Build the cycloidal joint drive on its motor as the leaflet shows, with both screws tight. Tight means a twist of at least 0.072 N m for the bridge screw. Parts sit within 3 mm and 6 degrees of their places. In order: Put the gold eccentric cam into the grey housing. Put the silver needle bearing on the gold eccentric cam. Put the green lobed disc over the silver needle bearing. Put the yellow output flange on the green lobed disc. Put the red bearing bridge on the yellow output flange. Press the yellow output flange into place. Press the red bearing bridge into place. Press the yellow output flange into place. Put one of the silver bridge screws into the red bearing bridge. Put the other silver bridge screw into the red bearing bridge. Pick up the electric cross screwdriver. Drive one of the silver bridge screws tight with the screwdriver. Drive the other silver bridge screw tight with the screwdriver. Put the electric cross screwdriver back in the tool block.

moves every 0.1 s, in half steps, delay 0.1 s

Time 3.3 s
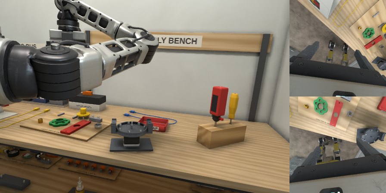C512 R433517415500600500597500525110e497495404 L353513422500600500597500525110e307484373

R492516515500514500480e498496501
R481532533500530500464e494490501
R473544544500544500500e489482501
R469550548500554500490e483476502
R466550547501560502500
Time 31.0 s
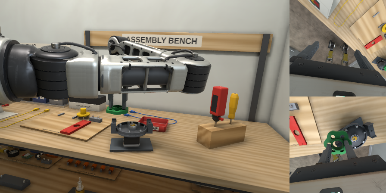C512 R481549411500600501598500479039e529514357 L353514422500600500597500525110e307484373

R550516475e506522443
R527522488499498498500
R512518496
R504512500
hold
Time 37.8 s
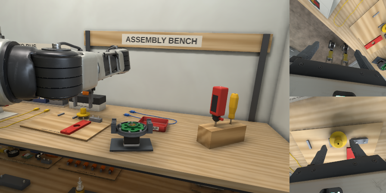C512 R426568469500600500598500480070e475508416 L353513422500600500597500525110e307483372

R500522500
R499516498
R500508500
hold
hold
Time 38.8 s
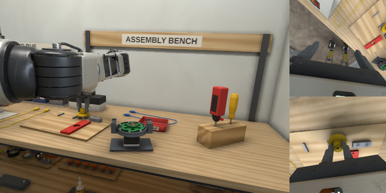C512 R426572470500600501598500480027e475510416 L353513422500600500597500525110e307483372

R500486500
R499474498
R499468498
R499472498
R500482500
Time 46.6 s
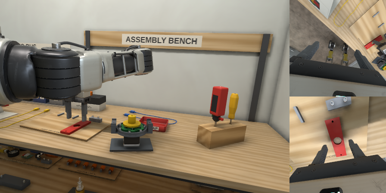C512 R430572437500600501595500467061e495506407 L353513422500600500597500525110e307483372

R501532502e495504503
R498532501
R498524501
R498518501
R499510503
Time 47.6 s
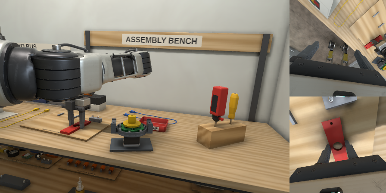C512 R430580437500600501595500467043e494509408 L353513422500600500597500525110e307484372

R500500500500500500490
R500498500500500500490
R500486500500500500490
R498474501
R498468501
R500470500
R500482500
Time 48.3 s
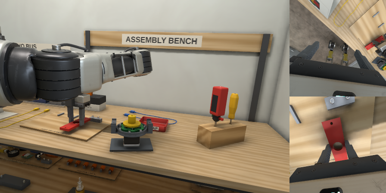C512 R429574437500600501595500467043e494506408 L353513422500600500597500525110e307484372

hold
hold
hold
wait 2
R512482493500506500500
R527464488500516500500
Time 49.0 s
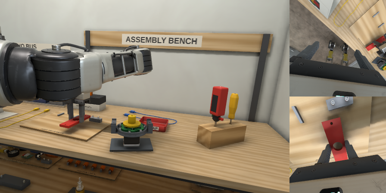C512 R430572437500600500594500467043e495506407 L353513422500600500597500525110e307484372

R549452476500526500500
R564446468498534501500
R575446462498542501500
R581452457499548498500
R587458456499550498500
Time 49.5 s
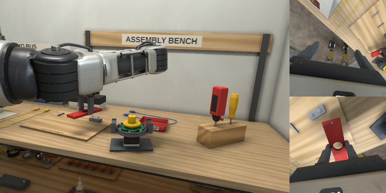C512 R446559429500600501579501439043e512504393 L353513422500600500597500525110e307484372

R592462455497552499500
R594466454497554499500
R594470452499552498500
R592476451499550498500
R588480453500546500500
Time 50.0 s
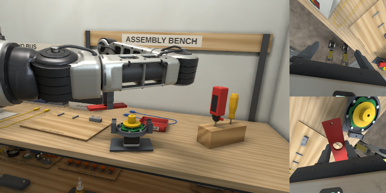C512 R471549416500600500541500409043e526511368 L353513422500600500597500525110e307484372

R581492457499540498500
R571506462499532498500
R549514474499522498500
R528518485497512499500
R512516493
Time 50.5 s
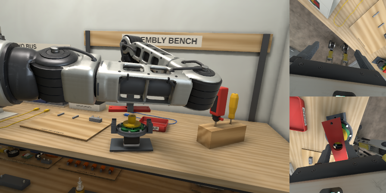C512 R489549406500600500512500401043e529518351 L353513422500600500597500525110e307484372

R502512499500502500500
hold
R500502500
hold
hold
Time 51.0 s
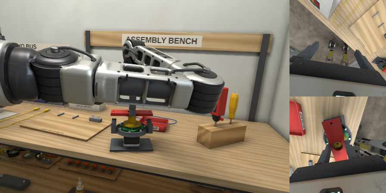C512 R490552406500600500510500401043e529518350 L353513422500600500597500525110e307484372

hold
R503500501
R503504501
R503508501
R500514500500498500500
R498520501
R500526500
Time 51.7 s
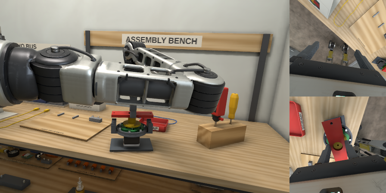C512 R491553406500600500511500401043e530518349 L352513422500600500597500525110e307484372

R500536500
R500538500
R500534500499500498500
R500534500
R500532500
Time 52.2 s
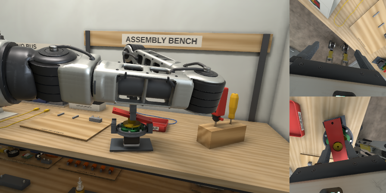C512 R491555406501600501511501401044e530518348 L352513422500600500597499525110e307484372

hold
hold
R500522500
R500514500
R500504500
R500494500499500498500
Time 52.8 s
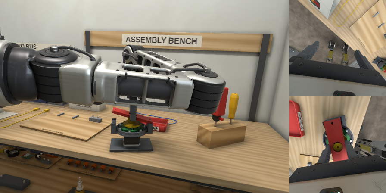C512 R491556406501600500511500401043e530518348 L352513422500600500597500525110e307484372

R498490501501500493500
R498488501502500487500
R500492500504500482500
R502496499502500478500
R502496499502500478500
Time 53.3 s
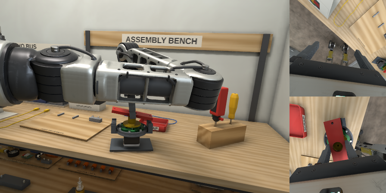C512 R491553406514599502511500401043e529516353 L353513422500600500597500525110e307484372

R501496502503500480500
R501498502502500483500
R500498500501500486500
hold
R500500500501500497500
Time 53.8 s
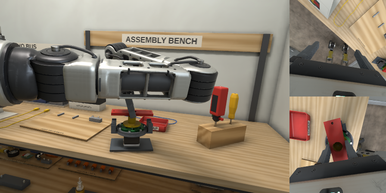C512 R491553406528596504511501401043e529514358 L353513422500600500597500525110e307484372

R500500500
hold
hold
R500504500
R500508500500498500500
R501508497
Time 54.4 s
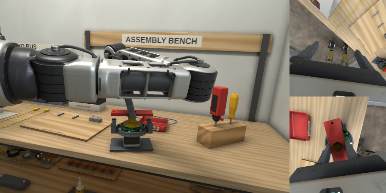C512 R491554406529596504511501401043e529514358 L353513422500600500597500525110e307484372

R501508497
R500508500
R500506500
hold
hold
R499508503
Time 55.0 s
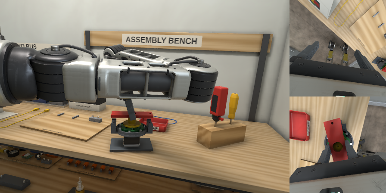C512 R491554406529596505512501401043e529514357 L352513422500600500597500525110e307484372

hold
hold
hold
R498498501
hold
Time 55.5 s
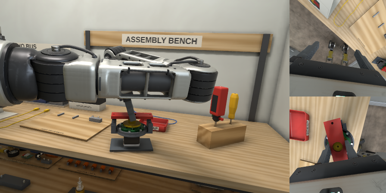C512 R491555406529596504512501401043e529514357 L353513422500600500597500525110e307484372

hold
R500506500
R500512500
R500516500
R500516500
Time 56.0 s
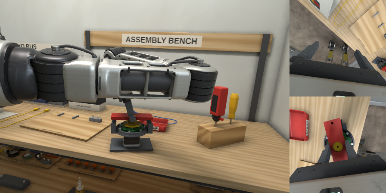C512 R491557406529596504512501401043e529514357 L353513422500600500597500525110e307484372

R500512500
R502508499500502500514
R502504499500502500511
hold
hold
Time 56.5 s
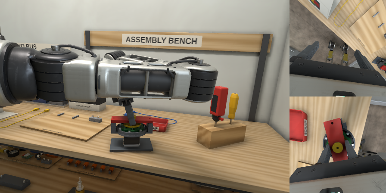C512 R491559406529596504511501401043e529514357 L352513422500600500597500525110e307484372

hold
hold
R499504498
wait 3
R501500497
R501496497500498500460
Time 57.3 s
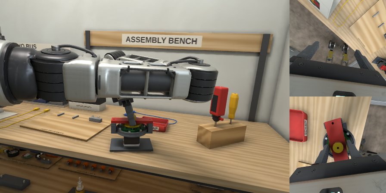C512 R491559406529596504511501401054e529514357 L353513422500600500597500525110e307484372

R499496498500500500460
R500498500500500500460
R500500500500500500490
R500500500500500500490
R500502500500500500490
R500504500
R500506500
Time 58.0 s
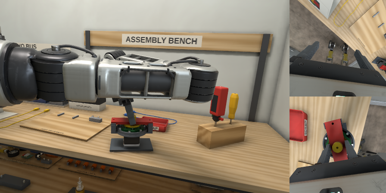C512 R491559406529596504511501401043e529514356 L352513422500600500597500525110e307484372

hold
R500508500
hold
hold
R500508500500500500514
R500508500500500500511
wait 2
R501498502
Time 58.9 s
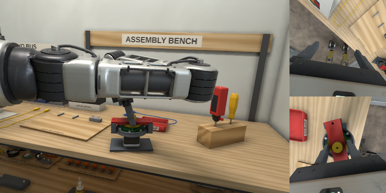C512 R491559406529596504511501401054e529514356 L352513422500600500597500525110e307484372

R501490502
R500480500
R500474500
R490474503499500503495
R477474508
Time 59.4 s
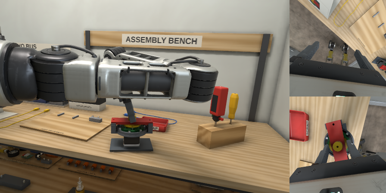C512 R491555406529596504511501401054e529514357 L353513422500600500597500525110e307484372

R457476514500500504492
R435480523499500507500
R422490537498500510494
R418504551497500511500
R425514563498500513495
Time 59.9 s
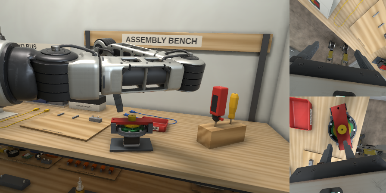C512 R475550413522597503511501401035e522509377 L353513422500600500597500525110e307484372

R435520573499500512500
R445526579499500512500e460488560
R452532585499500514500
R458536586500500513500
R464538585499500512500
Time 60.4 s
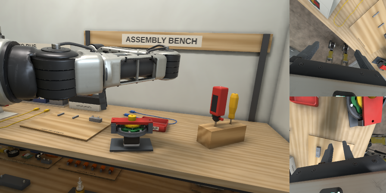C512 R459556432512599501511500401030e513507392 L353513422500600500597500525110e307483372

R467538583499500512503
R467540579501500511500
R471540568502500508497
R480536552501500506500
R490524532
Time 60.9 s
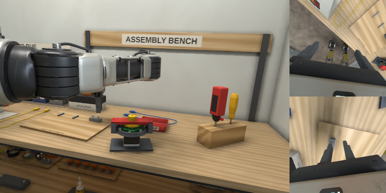C512 R449567455502600499510499401028e499511405 L353513422500600500597500525110e307483372

R497510515
hold
hold
R502500499
hold
hold
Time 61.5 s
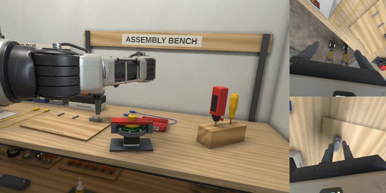C512 R448570458501600500510500401028e498512406 L353513422500600500597500525110e307483372

hold
R500512500501500502493
R500524500501500502491e501502502
R500528500
R498520501
R500512500
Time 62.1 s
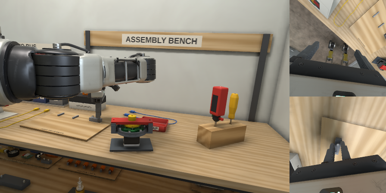C512 R448575458500600500510500401019e498513406 L353513422500600500597500525110e307483372

hold
hold
R500500500500500500481
hold
hold
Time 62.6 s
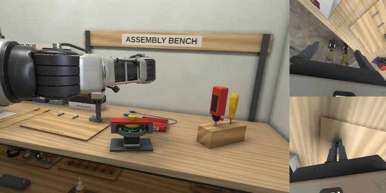C512 R448575458500600500510500401008e498513406 L353513422500600500597500525110e307483372

hold
R500498500
R500490500
R500480500
R500476500
R498478501
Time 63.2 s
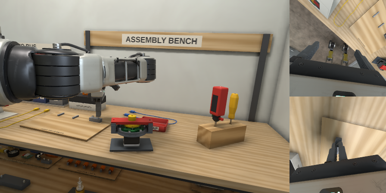C512 R448572458500600500510500401008e498512406 L353513422500600500597500525110e307483372

hold
R501496502
hold
R500500500
R501498497
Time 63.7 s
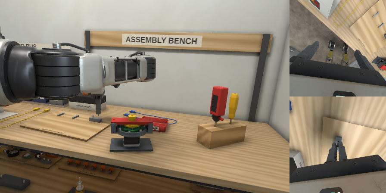C512 R448570458500600500510500401008e498511406 L353513422500600500597500525110e307483372

R512488489
R527476479
R545468462
R559462448
R566464442
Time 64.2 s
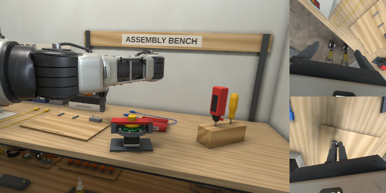C512 R457563450500600501510501401008e507509398 L353513422500600500597500525110e307483372

R570470440497500499500
R572472439
R569472438
R571472437
R573474438
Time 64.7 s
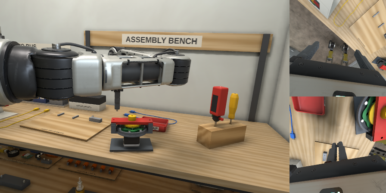C512 R477555433500600500510500401008e522510377 L353513422500600500597500525110e307483372

R574478440
R572480439
R571482437e520522419
R569486438
R566494444
